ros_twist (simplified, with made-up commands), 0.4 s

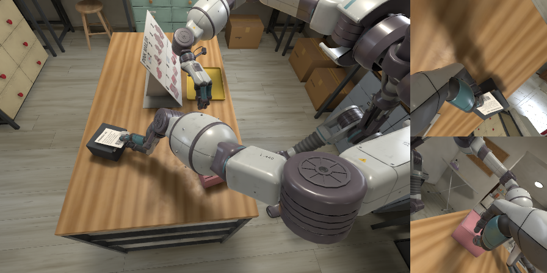R 582 -256 960, 7 41 -91, -22 89 39, 8, tips 21 43 154, 30 72 155, 6 73 154. L 907 -187 907, 82 -52 -22, 19 -12 97, 0, tips 21 -48 153, 29 -62 154, 6 -64 155. Base. Camera 774 295 1574, -21 -52 -83, -96 29 6

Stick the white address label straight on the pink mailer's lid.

right_twist: {linear: {x: 0.000, y: 0.000, z: 0.000}, angular: {x: 0.00, y: 0.00, z: 0.00}}
right_gripper: {position: 0.008}
right_thumb: {thumb_x: 0.000, thumb_y: 0.000, thumb_z: 0.000}
right_index: {index_x: 0.000, index_y: 0.000, index_z: 0.000}
right_middle: {middle_x: 0.000, middle_y: 0.000, middle_z: 0.000}
left_twist: {linear: {x: 0.006, y: -0.004, z: 0.039}, angular: {x: 0.15, y: 0.26, z: 0.00}}
left_gripper: {position: 0.000}
left_thumb: {thumb_x: 0.000, thumb_y: 0.000, thumb_z: 0.000}
left_index: {index_x: 0.000, index_y: 0.000, index_z: 0.000}
left_middle: {middle_x: 0.000, middle_y: 0.000, middle_z: 0.000}
cmd_vel: {linear: {x: 0.000, y: 0.000}, angular: {z: 0.000}}
